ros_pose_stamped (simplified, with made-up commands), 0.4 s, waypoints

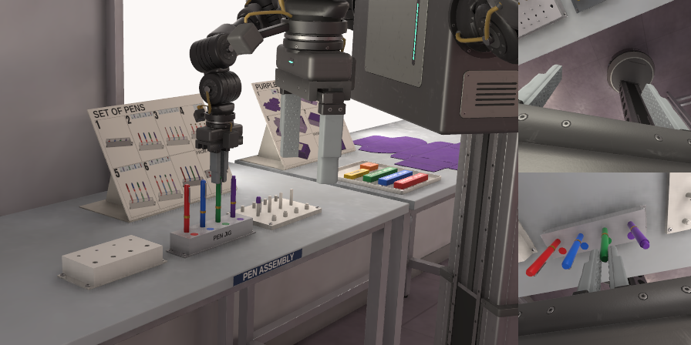R 307 -484 1010, 0 0 -100, -84 -55 0, 11. L 434 415 1271, 0 0 -100, 0 -100 0, 110. Base. Camera 730 1197 1465, -29 -93 -25, -96 29 3
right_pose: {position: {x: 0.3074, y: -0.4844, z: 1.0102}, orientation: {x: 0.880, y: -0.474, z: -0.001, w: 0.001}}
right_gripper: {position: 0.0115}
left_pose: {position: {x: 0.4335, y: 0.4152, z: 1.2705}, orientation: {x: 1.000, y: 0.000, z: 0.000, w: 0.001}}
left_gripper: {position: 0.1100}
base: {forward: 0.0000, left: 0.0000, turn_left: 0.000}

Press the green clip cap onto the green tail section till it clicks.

right_pose: {position: {x: 0.3076, y: -0.4855, z: 1.0081}, orientation: {x: 0.883, y: -0.470, z: -0.003, w: -0.003}}
right_gripper: {position: 0.0255}
left_pose: {position: {x: 0.4344, y: 0.4137, z: 1.2709}, orientation: {x: 1.000, y: 0.000, z: 0.000, w: 0.000}}
base: {forward: 0.0001, left: -0.0001, turn_left: 0.000}
